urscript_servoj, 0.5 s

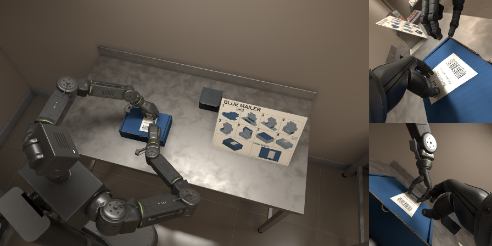R joints 58 32 -94 106 156 37 -88, 515 52 135, 45 42 -79, 62 49 61, 24, tips 13 21 104, 20 58 105, 5 57 105, -8 34 55, -18 33 50. L joints 83 38 -111 78 115 -32 -39, 577 137 91, -1 1 -100, -45 89 1, 34, tips 12 -17 104, 18 -64 105, 4 -63 105, -10 -64 102, -23 -66 92. Torso joints 780. Base. Camera 73 -534 1444, 38 32 -87, 64 -77 0
servoj([1.0058, 0.5667, -1.6435, 1.8586, 2.7247, 0.6426, -1.5326]) # right
rq_move(180) # right
set_thumb([0.013, 0.021, 0.104]) # right
set_index([0.020, 0.058, 0.105]) # right
set_middle([0.005, 0.057, 0.105]) # right
set_ring([-0.008, 0.034, 0.055]) # right
set_little([-0.018, 0.033, 0.050]) # right
servoj([1.4526, 0.6628, -1.9425, 1.3619, 2.0060, -0.5603, -0.6876]) # left
rq_move(148) # left
set_thumb([0.012, -0.017, 0.104]) # left
set_index([0.018, -0.064, 0.105]) # left
set_middle([0.004, -0.063, 0.105]) # left
set_ring([-0.010, -0.064, 0.102]) # left
set_little([-0.023, -0.066, 0.092]) # left
set_torso([0.780])
set_base([0.000, 0.000, 0.0000])

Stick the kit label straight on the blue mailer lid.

servoj([0.4592, 0.6021, -0.7859, 1.6466, 2.2232, -0.2377, -1.2919]) # right
set_little([-0.017, 0.033, 0.049]) # right
servoj([1.5360, 0.6798, -2.0607, 1.5103, 1.9220, -0.4747, -0.5252]) # left
rq_move(143) # left
set_thumb([0.012, -0.015, 0.104]) # left
set_index([0.018, -0.063, 0.105]) # left
set_base([0.000, 0.000, -0.0004])
